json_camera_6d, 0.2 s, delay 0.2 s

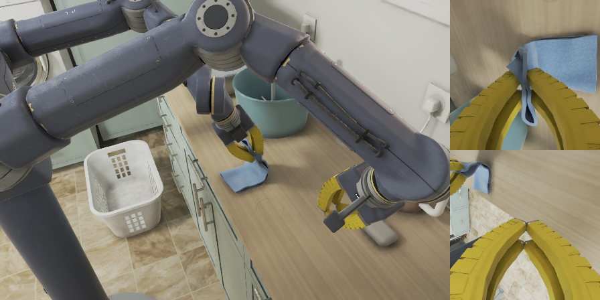R 205 112 714, -24 36 90, 48 85 -21, 0. L 80 10 1023, 48 58 66, -81 59 7, 3. Camera 740, -7 -78 -63
{"right": {"position": [0.205, 0.112, 0.714], "rotation": [0.841, -0.387, 0.377, 0.484, 0.850, -0.208], "gripper": 0.000}, "left": {"position": [0.080, 0.010, 1.023], "rotation": [0.348, 0.568, -0.746, -0.807, 0.587, 0.070], "gripper": 0.003}}

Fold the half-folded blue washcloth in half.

{"right": {"position": [0.205, 0.112, 0.714], "rotation": [0.841, -0.387, 0.377, 0.485, 0.850, -0.209], "gripper": 0.001}, "left": {"position": [0.052, 0.030, 1.026], "rotation": [0.355, 0.568, -0.743, -0.649, 0.722, 0.242], "gripper": 0.002}}
